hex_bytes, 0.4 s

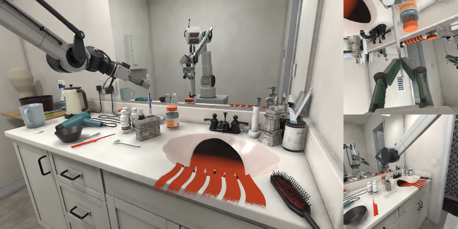R -120 77 807, 78 50 38, -44 0 90, 5. Base. Camera 325, -1 26 96, 100 5 0

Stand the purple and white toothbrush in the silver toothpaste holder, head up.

9867FC8DA800800800FFF800800800
